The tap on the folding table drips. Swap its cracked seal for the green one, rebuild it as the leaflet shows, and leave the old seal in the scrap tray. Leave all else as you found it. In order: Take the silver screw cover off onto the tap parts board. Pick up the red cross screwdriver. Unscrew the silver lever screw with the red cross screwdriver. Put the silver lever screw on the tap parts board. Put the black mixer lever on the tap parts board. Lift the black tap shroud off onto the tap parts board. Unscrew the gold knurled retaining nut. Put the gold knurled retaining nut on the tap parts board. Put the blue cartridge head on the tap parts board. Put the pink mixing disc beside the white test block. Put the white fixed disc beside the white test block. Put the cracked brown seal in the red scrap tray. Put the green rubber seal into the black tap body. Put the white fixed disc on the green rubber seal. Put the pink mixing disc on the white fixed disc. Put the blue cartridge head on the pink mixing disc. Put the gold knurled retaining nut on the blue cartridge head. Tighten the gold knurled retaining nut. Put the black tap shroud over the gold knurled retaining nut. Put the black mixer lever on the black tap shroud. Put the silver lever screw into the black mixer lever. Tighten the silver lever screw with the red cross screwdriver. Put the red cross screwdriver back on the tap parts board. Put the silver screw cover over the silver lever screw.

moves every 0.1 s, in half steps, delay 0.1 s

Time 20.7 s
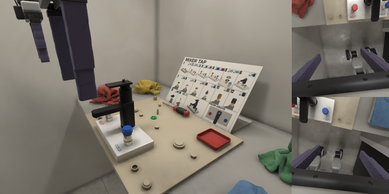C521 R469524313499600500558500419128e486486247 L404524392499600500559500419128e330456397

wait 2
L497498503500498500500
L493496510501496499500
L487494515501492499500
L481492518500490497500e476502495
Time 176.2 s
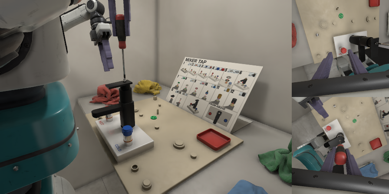C521 R480502382500600499600500492029e513460320 L457539416518594471550466421050e375497448

hold
hold
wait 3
R499498501e494490497
R500498503499520501500e486472488
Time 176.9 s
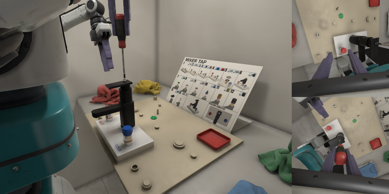C521 R480502382500600499600500492029e513460320 L457539416518594471550466421050e375497448

R500500500500554500500e482456478
R501500501500576500500e485462478
R501498501500582500500
R501500501500584500500
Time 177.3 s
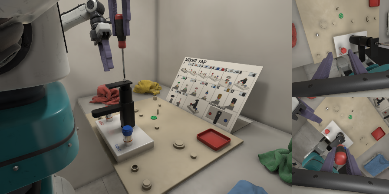C521 R480502382499600498591500458029e509453316 L457539416518594471550466421050e375497448

R500500500500584500500
R499498499500582500500e489478486
R500498500500582500500e485476484
R500500500500582500500
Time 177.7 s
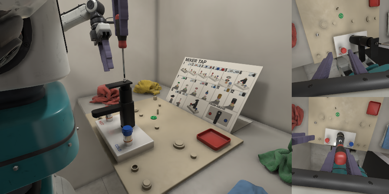C521 R480502382498600499548500412029e507448314 L457539416518594471550466421050e375497448

R500500500500582500500
R499500499501584499500
R500500500500584500500e479478487
R500500500500582500500e483484491
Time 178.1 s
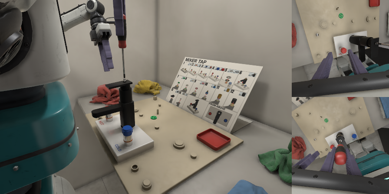C521 R479502382499600500486500401029e504444312 L457539416518594471550466421050e375497448

R501498501500582500500
R500498500500584500500
R500500500500584500500
R500500500500582500500
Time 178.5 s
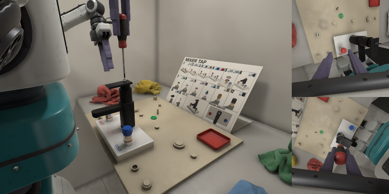C521 R479502382499600501429500429029e500441310 L457539416518594471550466421050e375497448

R500500500500582500500e469478491
R500500500500584500500
R500498497501584499500
R500498497501564499500
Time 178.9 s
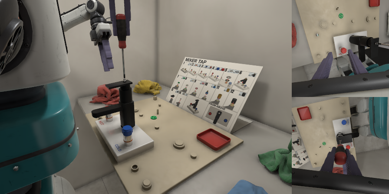C521 R479502383499600501401500486029e494436308 L457539416518594471550466421050e375497448

R501498501500530500500
R501500501
hold
hold
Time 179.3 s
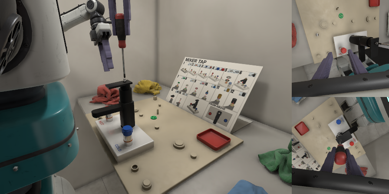C521 R479502383500600502401500515029e491435307 L457539416518594471550466421050e375497448

hold
R500500500
R500504500
R500506500
R500504500
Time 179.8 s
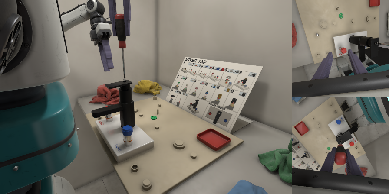C521 R479502383500600502401500515029e492435307 L457539416518594471550466421050e375497448

R500504500
R500506500
R500506500
R499506499
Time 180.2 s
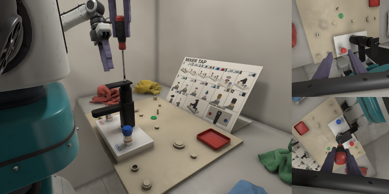C521 R479503383500600502401500515029e492435307 L457539416518594471550466421050e375497448

hold
R500506500
hold
hold
